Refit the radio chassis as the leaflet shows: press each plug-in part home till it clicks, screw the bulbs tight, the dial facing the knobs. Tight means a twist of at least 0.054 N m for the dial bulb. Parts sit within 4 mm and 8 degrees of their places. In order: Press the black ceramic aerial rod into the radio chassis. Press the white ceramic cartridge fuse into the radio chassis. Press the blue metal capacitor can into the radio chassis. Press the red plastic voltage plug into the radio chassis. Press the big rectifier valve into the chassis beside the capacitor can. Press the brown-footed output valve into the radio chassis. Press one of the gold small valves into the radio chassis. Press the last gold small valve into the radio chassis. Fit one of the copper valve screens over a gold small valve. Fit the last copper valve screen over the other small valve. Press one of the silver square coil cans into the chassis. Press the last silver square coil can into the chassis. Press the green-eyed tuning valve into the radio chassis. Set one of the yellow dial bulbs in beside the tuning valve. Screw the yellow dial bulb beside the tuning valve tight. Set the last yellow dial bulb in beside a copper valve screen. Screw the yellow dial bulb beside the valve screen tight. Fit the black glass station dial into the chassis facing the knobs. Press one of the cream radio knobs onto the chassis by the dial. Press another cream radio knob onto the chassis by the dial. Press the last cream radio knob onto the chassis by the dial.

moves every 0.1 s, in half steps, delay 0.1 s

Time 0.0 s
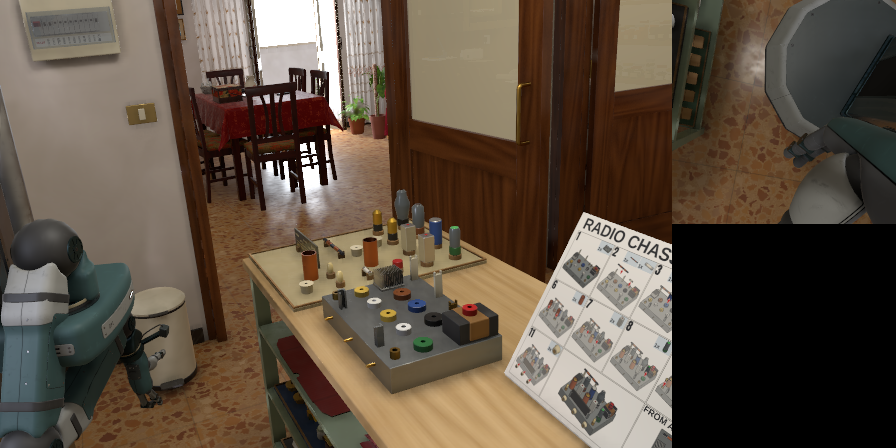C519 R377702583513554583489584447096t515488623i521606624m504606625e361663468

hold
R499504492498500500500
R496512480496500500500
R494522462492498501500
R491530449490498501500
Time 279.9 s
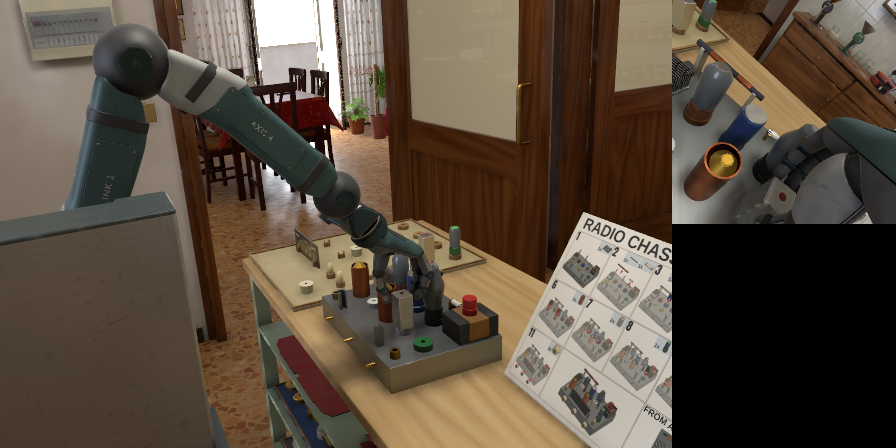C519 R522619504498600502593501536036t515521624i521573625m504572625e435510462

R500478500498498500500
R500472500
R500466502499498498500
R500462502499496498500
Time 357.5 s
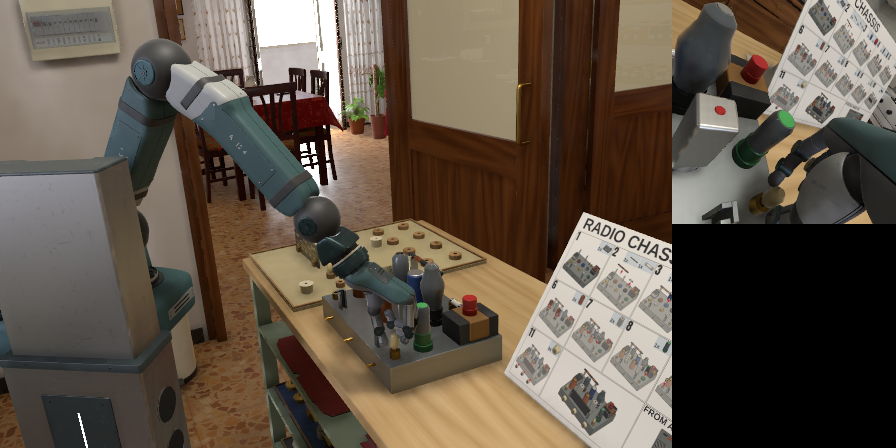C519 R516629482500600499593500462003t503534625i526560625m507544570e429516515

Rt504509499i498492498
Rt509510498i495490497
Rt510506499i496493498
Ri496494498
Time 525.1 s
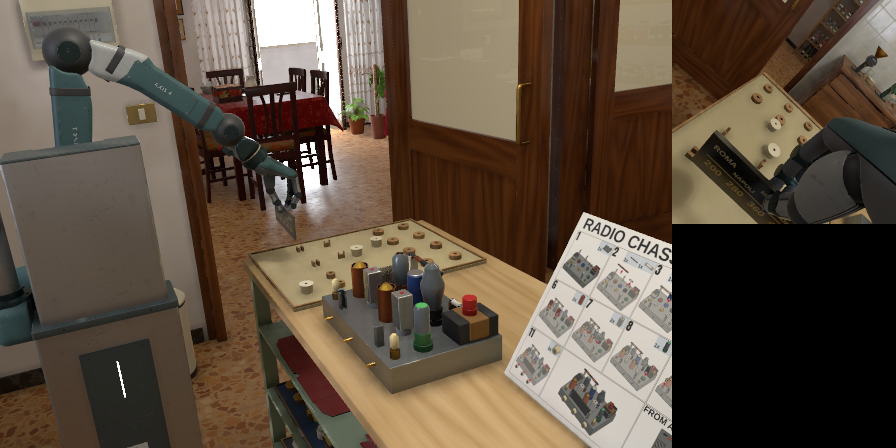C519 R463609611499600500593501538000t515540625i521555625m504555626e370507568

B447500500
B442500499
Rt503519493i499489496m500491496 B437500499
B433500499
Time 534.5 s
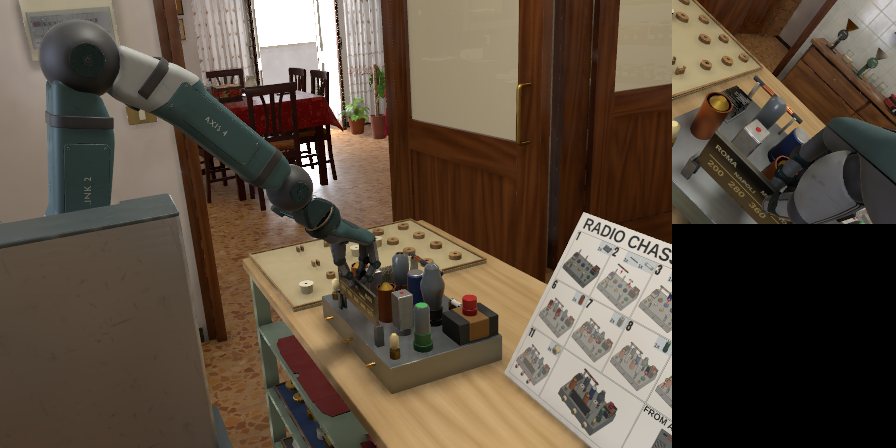C519 R502615512500600505589498546000t515540625i521555625m503553625e420507458

R502500499
R502500500
R502500500
R502500500
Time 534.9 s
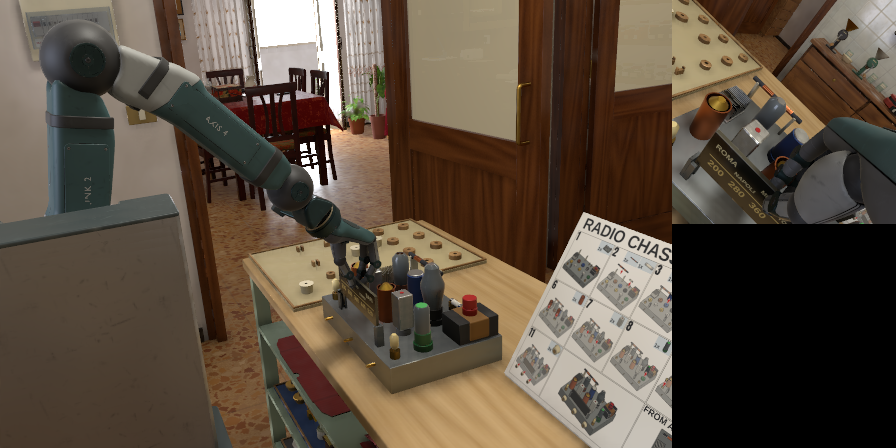C519 R502615513500600505589498546000t515540624i521555625m503553625e420508458

R502500500
R502502500
hold
R500502500
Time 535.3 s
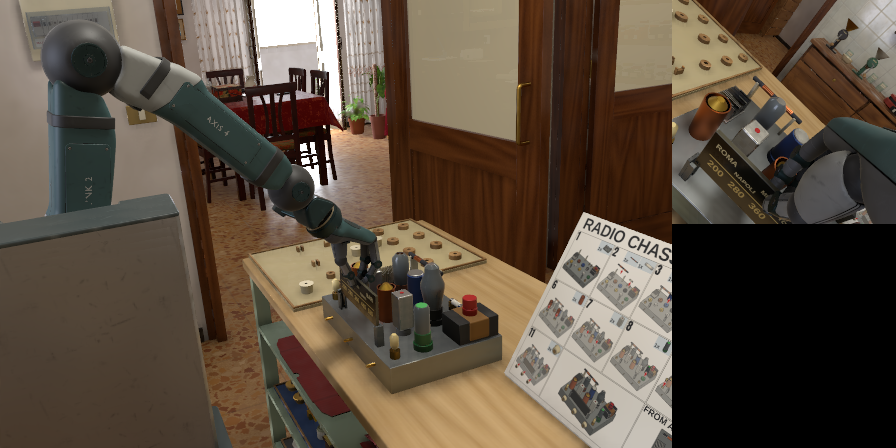C519 R503616513500600505589498546000t515540624i521555625m503553625e421508458

R500504500
R500506500
hold
R499506498
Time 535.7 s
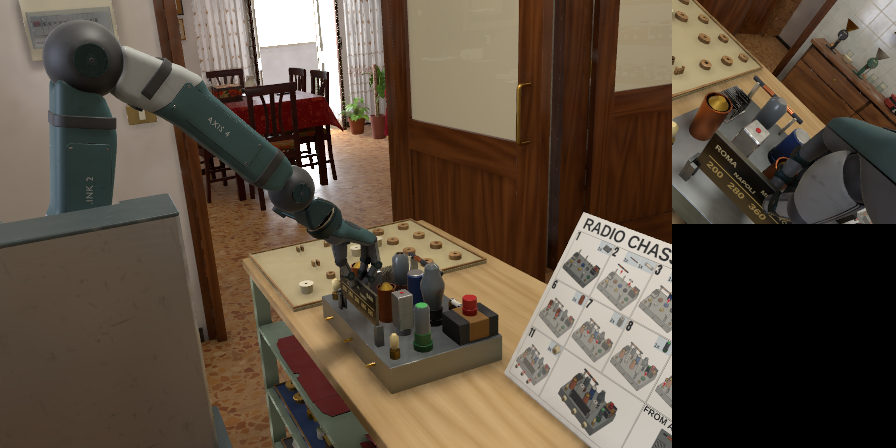C519 R503616513500600505589497546000t515540624i521555625m503553625e421508459

R499506498
R500498500
R500498498
hold
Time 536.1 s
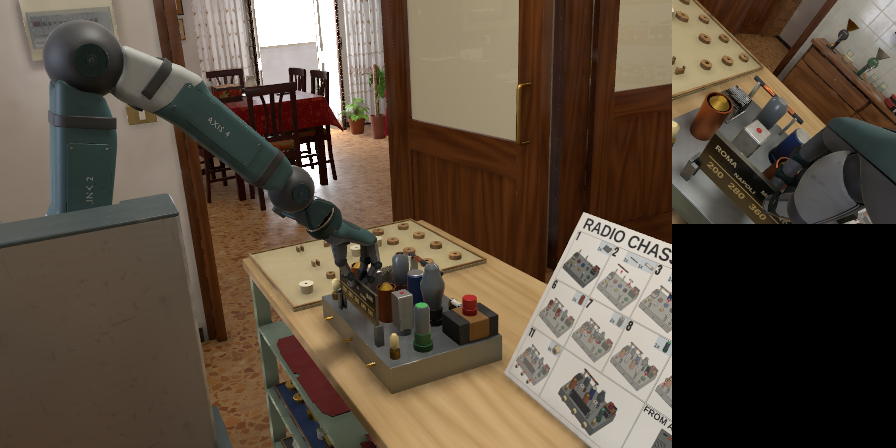C519 R503616513500600505589498546000t515540624i521555625m503553625e421508459

hold
hold
hold
R498500500
R498500501498498500500
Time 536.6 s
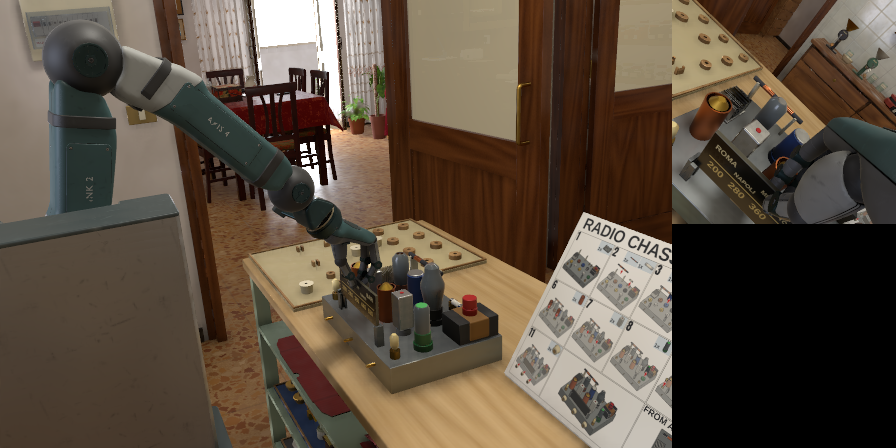C519 R503616513500600505589498546000t515540624i521555625m503553625e421508459

R500498502498496500500
R499498504498496500500
R499498504498496500500
R499498504498496500500
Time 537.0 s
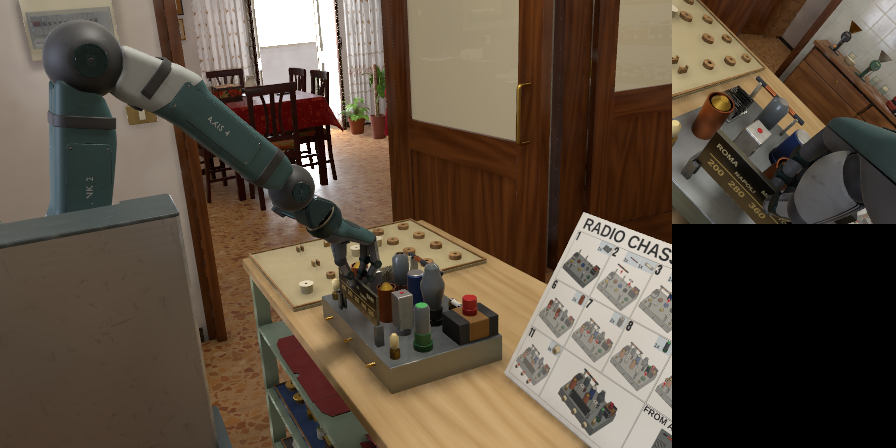C519 R502616513500600504587498548000t515540624i521555625m503553625e421508459

hold
R501500502
hold
hold
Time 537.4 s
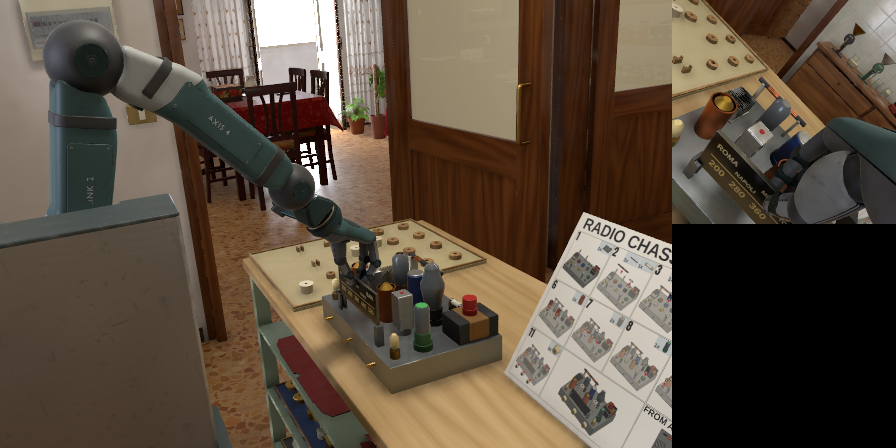C519 R502616514500600503587498550000t515540624i521555625m503553625e421508459

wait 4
R500500500
R500502500
R500504500
R498504500
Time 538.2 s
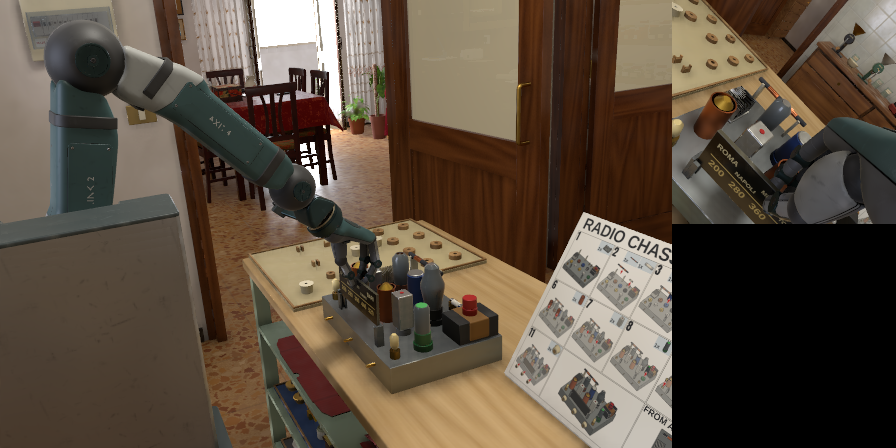C519 R503616513500600503587498549000t515540624i521555625m503553625e421508459

R498504500t499518494i499487495
R500504500
R500506500502502500500
R498506500
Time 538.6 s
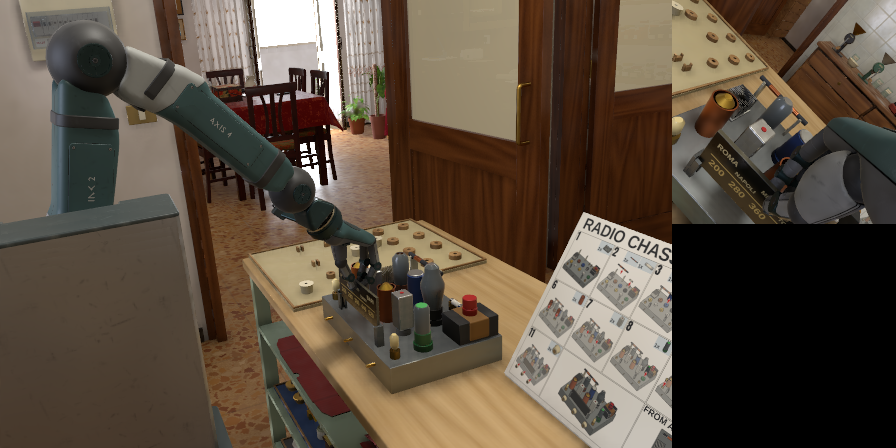C519 R503617513500600503587498549000t515540625i520555625m503553625e422508460

R498506500502502500500
R500506498502504500500
R500506498504504501500
R499506498502504500500
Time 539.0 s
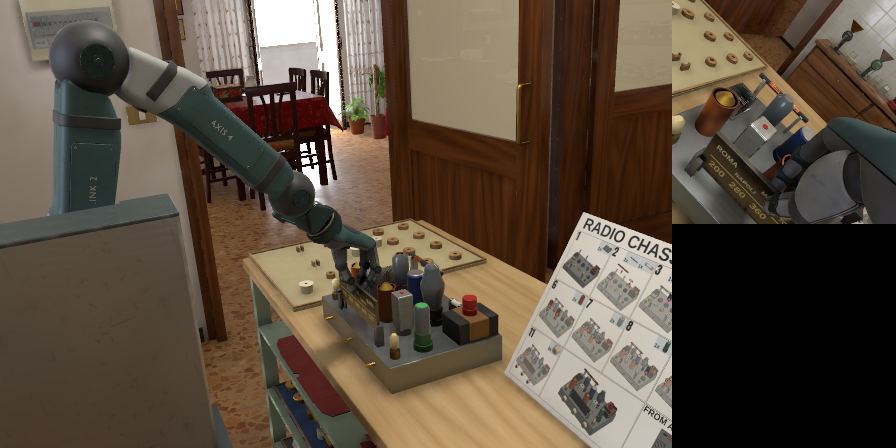C519 R502619513500600505588498547000t514540625i520555625m503553625e423508460

R498506500
R500508500
R500510500
R500510500
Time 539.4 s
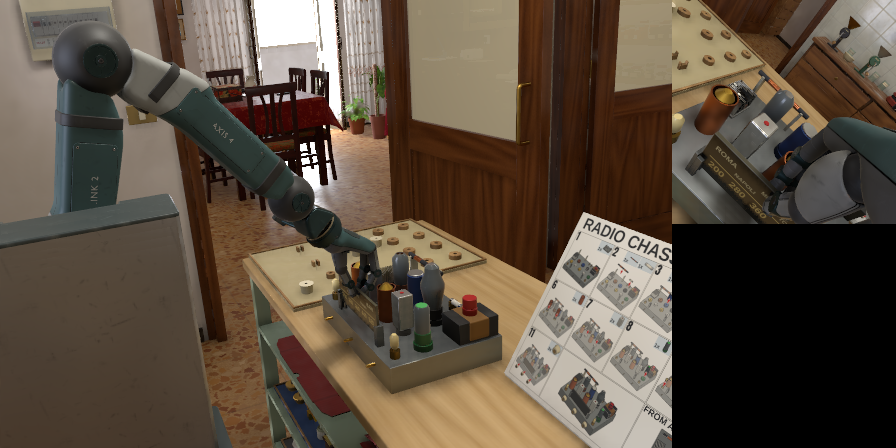C519 R502621513500600506589498546000t514539625i520555625m503553625e424508461

R500508500
R500508500
R500508500t500519492m501493497
R500508500
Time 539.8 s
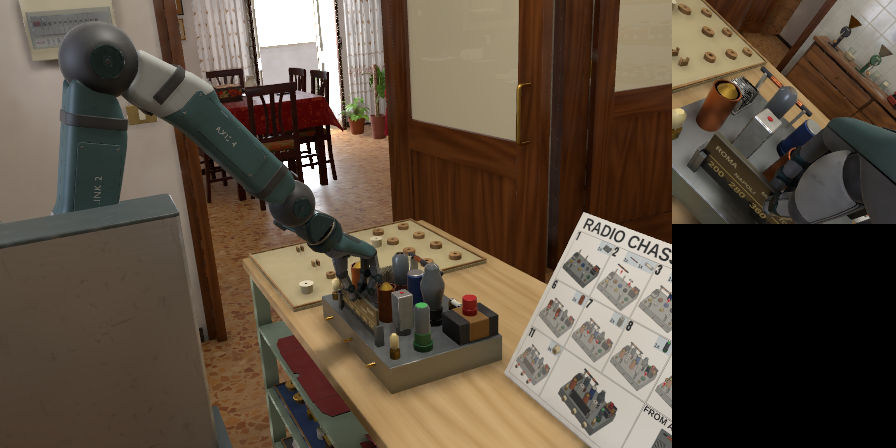C519 R502623513500600506589498546000t514539625i520555625m503553625e425509461

R498508500
R498508500
R500506502
R501506502
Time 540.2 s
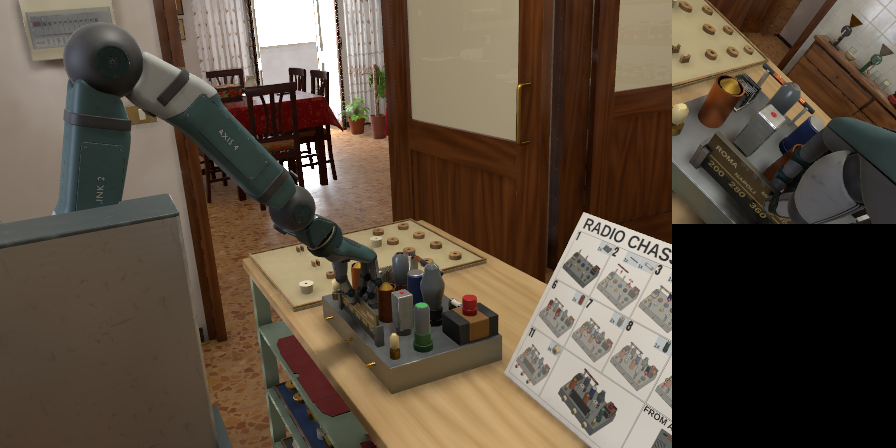C519 R502624513500600506589498546000t514540625i520555625m504554625e426509462

R500506500
R500500500500500500500
hold
hold
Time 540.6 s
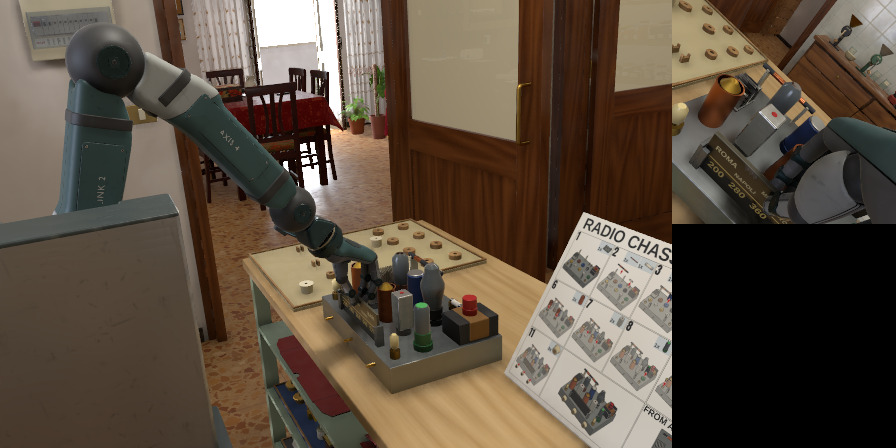C519 R502624513500600506589497546000t514540625i520555625m504554625e427509462

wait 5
R498502500
R498504500
R498506500
R500506500500500502500
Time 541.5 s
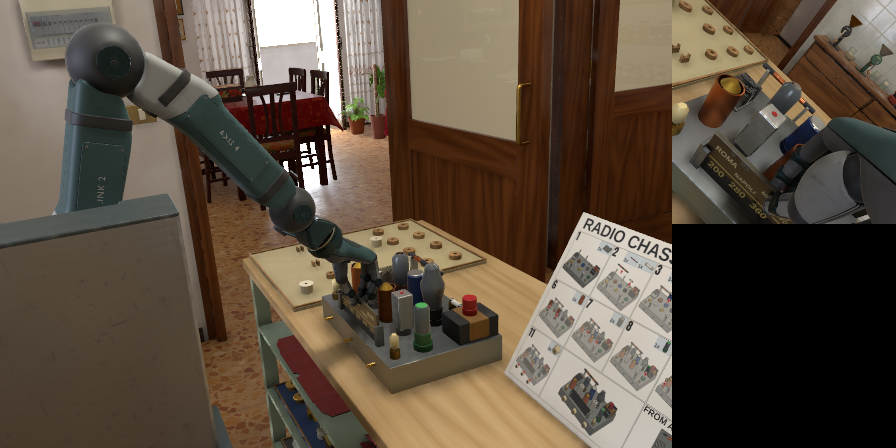C519 R502625513500600506589497546000t514540625i520555625m504554625e427509462

R500508500
R498510500
R498510500
R498512500
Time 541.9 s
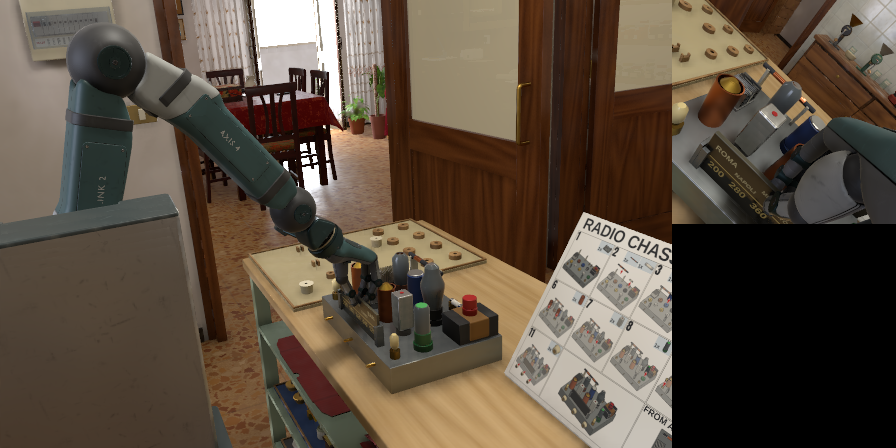C519 R502625513500600506589498546000t514540625i520555625m504553625e427509462

hold
R500500500500500500500
hold
hold
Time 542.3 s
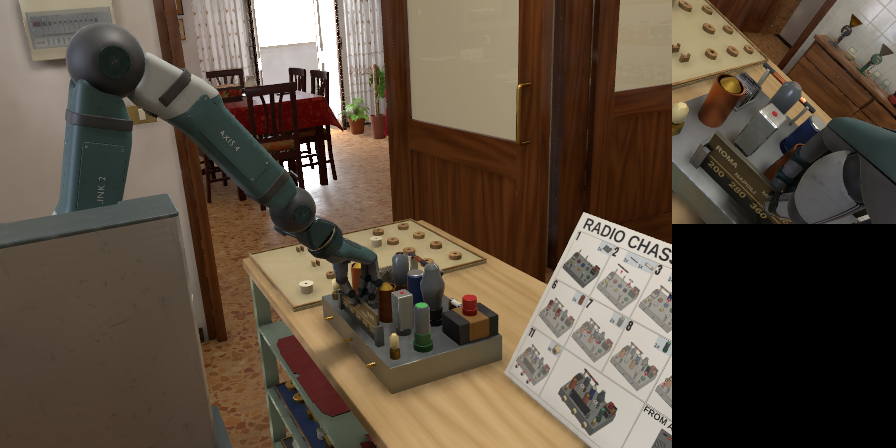C519 R502624513500600506589497546000t514540625i520555625m504554625e427509462

hold
hold
hold
R498502500t500512496i500492497m501495498
Rt500503499i500498499m500499499
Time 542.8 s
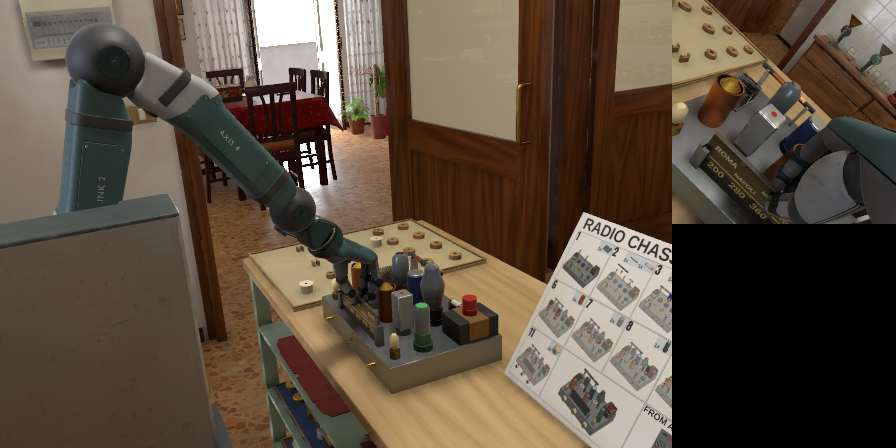C519 R502625513500600506589497546000t514540625i520555625m504554625e427509462

Rt500498500i500502500m500502500
R500502500500500502500t500497500i500503500m500504500
Rt500493500i500506500m500506500
Rt500490500i500510500m500509500
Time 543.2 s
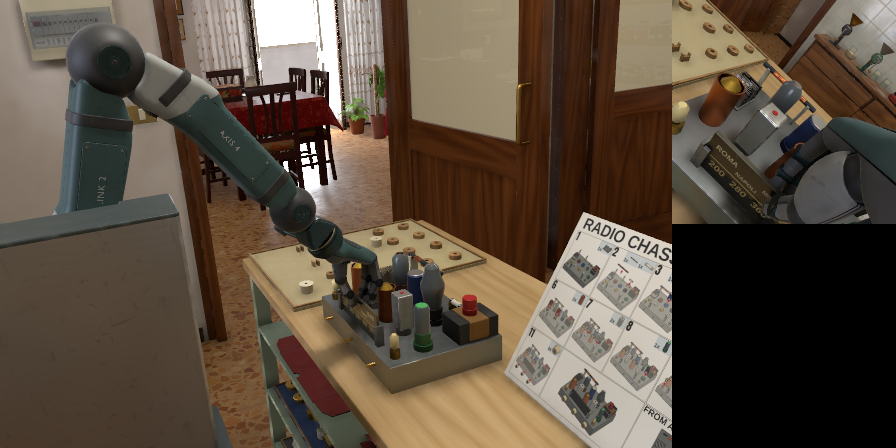C519 R502625513499600505589498546007t514536625i520558625m504558625e427509462

Rt500493500i501506500
Rm500504500
hold
hold
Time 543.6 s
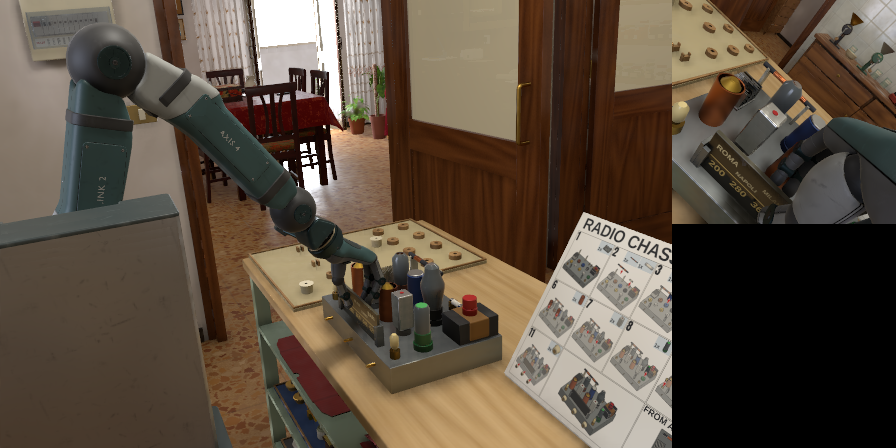C519 R502625513499600505589498546020t514529625i521565625m504564625e427509462

hold
Rt501500500m501501501
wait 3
R500494502
R500488502
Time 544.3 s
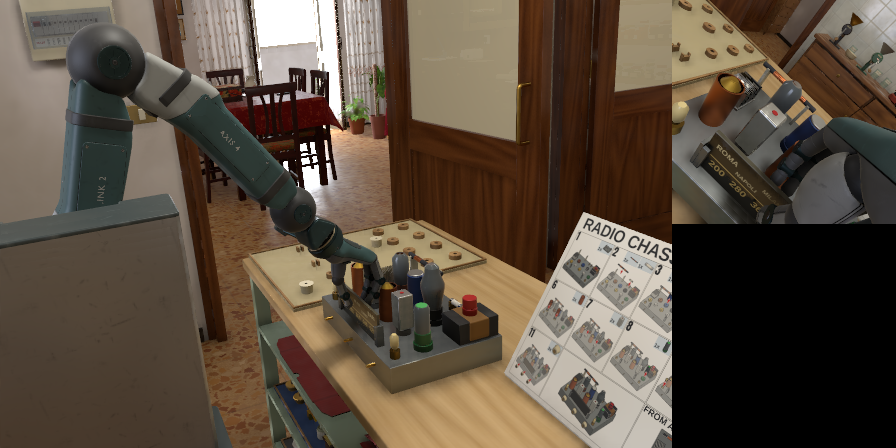C519 R502625513499600505589498546020t515529625i521565625m505565626e426509462

R498482500
R500478498
R502472500498498500500m499500499
R502466500498496500500
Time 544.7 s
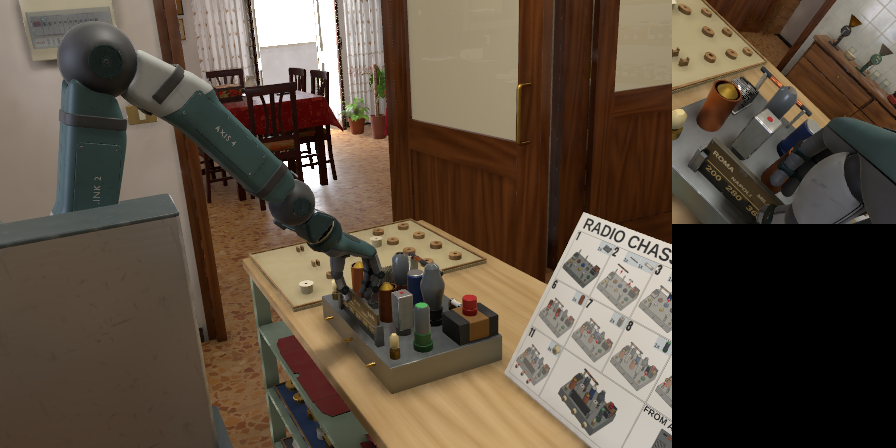C519 R502620513499600505589498546020t515529625i521565625m505565626e423508460

R500464502496494499500
R500464502496492499500
R500468502496494499500
R501474502496494499500
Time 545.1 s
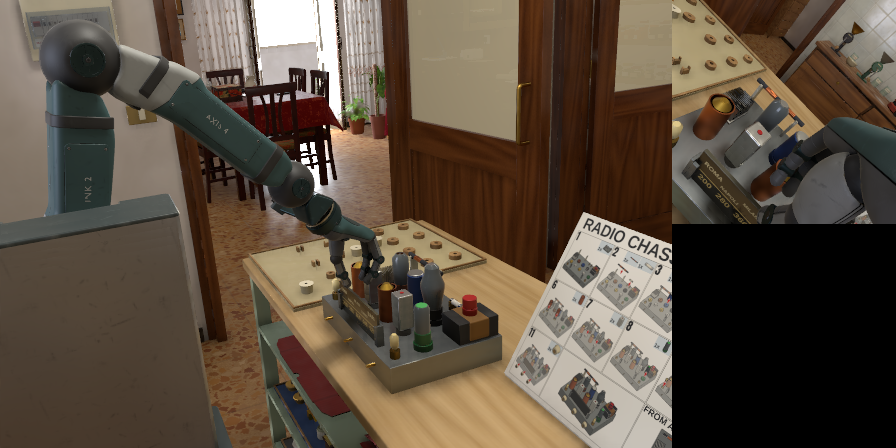C519 R502613513500600502587499550020t515529625i521565625m504565625e419507457

R500486500
hold
R500500500
hold
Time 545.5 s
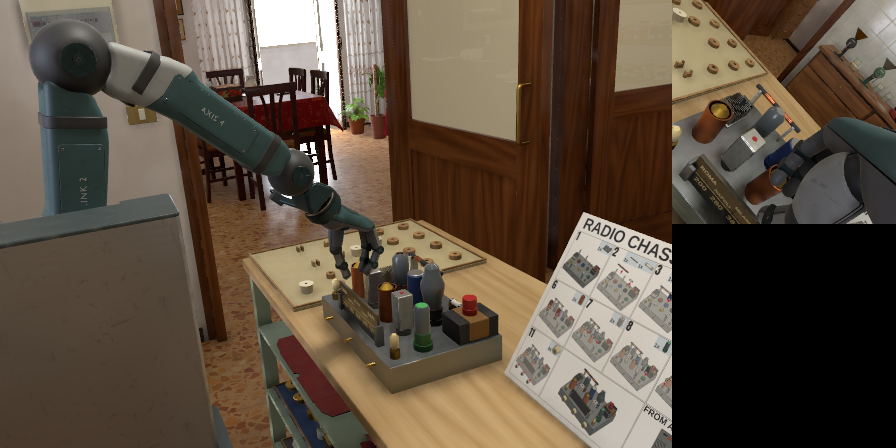C519 R502610513500600501586499552020t515529625i521565625m504565625e418507457

hold
B505500502
B513500507
B522500512
B530501517
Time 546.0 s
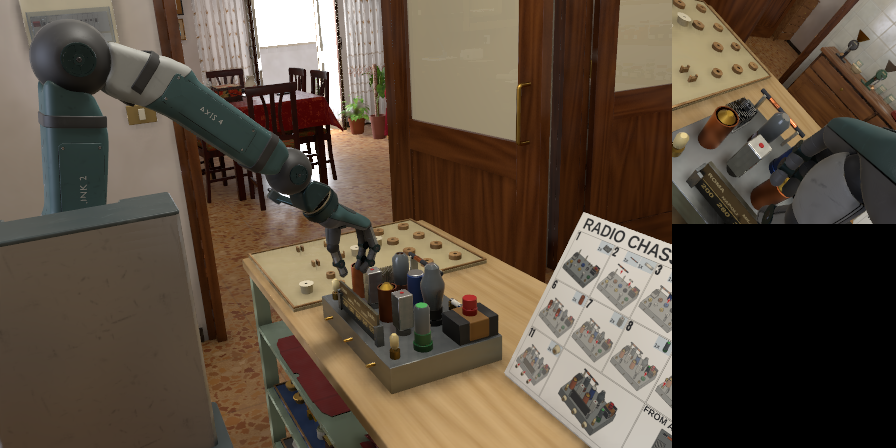C519 R499610519500600501585499553020t515529625i521565625m504565625e415507462

B539501522
R499500502 B547501525
B553501528
B558502532
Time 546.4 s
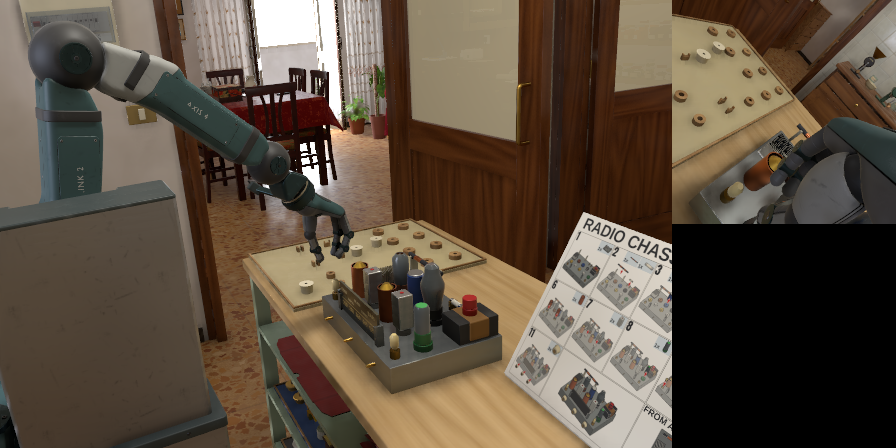C519 R485610543500600501581499559020t515529625i521565625m504565625e406507479

B563502535
B567502535
B569502536
B570502538
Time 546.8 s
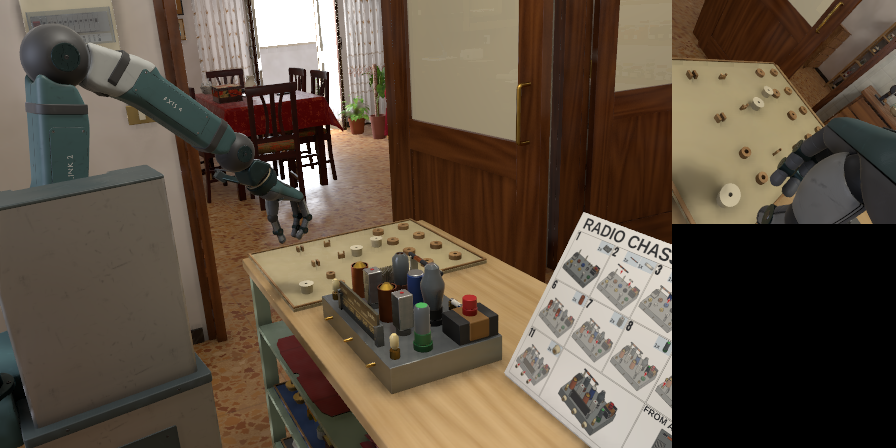C519 R461610576500600501574499568020t515529625i521565625m504565625e390507504

B570503538
B568503537
B565502534
B561502531
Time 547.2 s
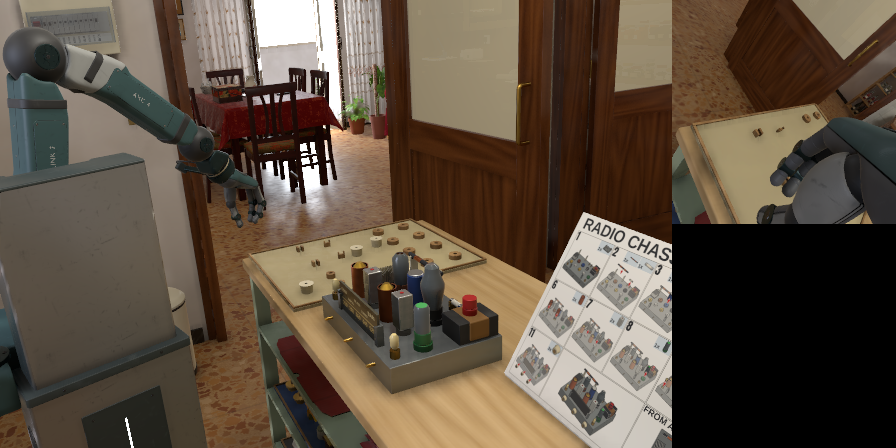C519 R433610607500600501566499575020t515529625i521565625m504565625e370507528

B556502530
B551502527
B544501522
B536501518
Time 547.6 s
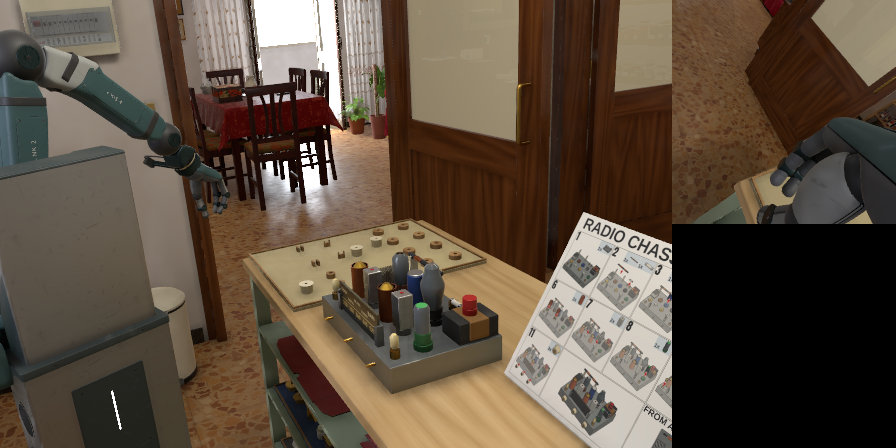C519 R410610629500600501559499581020t515529625i521565625m504565625e354507544

B527501514
R501500498 B519500510
R501500498 B510500504
B503500499
